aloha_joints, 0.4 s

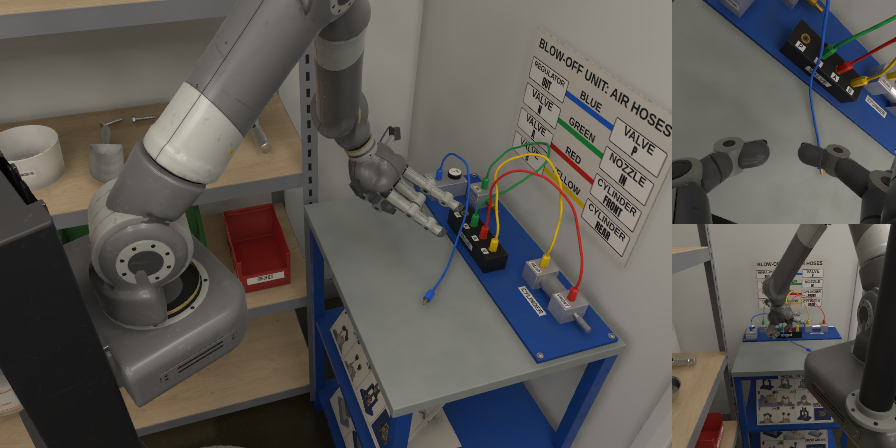R joints 20 35 38 124 103 -45 -1, 595 22 123, 40 -26 -88, 10 -94 33, 27, tips 0 -26 158, 30 125 157, 0 24 160, -30 118 162. Torso joints 855. Base. Camera -124 -590 870, 51 58 -64, 75 -66 1
[0.356, 0.617, 0.658, 2.167, 1.797, -0.790, -0.015, 0.18, 0.000, -0.026, 0.158, 0.030, 0.125, 0.157, 0.000, 0.024, 0.160, -0.030, 0.118, 0.162, 0.855, 0.000, 0.000, 0.000]

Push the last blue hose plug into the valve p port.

[0.728, 0.617, 0.776, 2.190, 2.138, -0.656, -0.661, 0.18, 0.000, -0.026, 0.158, 0.030, 0.124, 0.157, 0.000, 0.024, 0.161, -0.030, 0.121, 0.160, 0.855, 0.000, 0.000, 0.000]
